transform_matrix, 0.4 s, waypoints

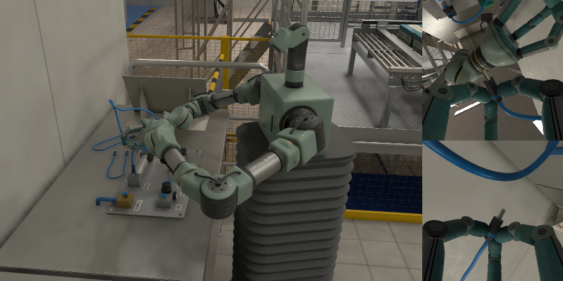R 628 -109 214, 94 26 -21, -26 97 4, 7, tips 0 -14 133, 4 8 132, -8 8 131. L 488 -53 290, 0 -97 -25, 100 2 -9, 8, tips 0 15 131, 3 -8 130, -9 -8 130. Base. Camera 489 1274 912, -12 -88 -46, -99 14 0
right matrix: -0.210 -0.257 0.943 0.628 -0.016 0.966 0.259 -0.109 -0.978 0.039 -0.207 0.214; gripper: 0.007; thumb: 0.000 -0.014 0.133; index: 0.004 0.008 0.132; middle: -0.008 0.008 0.131
left matrix: -0.093 0.996 0.001 0.488 0.245 0.024 -0.969 -0.053 -0.965 -0.090 -0.246 0.290; gripper: 0.008; thumb: 0.000 0.015 0.131; index: 0.003 -0.008 0.130; middle: -0.009 -0.008 0.130
base: 0.000 0.000 0.000

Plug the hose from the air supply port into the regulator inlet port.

right matrix: -0.210 -0.257 0.943 0.627 -0.015 0.965 0.260 -0.109 -0.978 0.040 -0.206 0.214; gripper: 0.005; thumb: 0.000 0.005 0.119; index: -0.013 -0.008 0.111; middle: 0.010 -0.006 0.113
left matrix: -0.092 0.996 0.001 0.487 0.245 0.024 -0.969 -0.054 -0.965 -0.089 -0.247 0.290; gripper: 0.000; thumb: 0.000 -0.001 0.122; index: -0.010 0.007 0.112; middle: 0.007 0.006 0.112
base: -0.001 -0.035 0.198
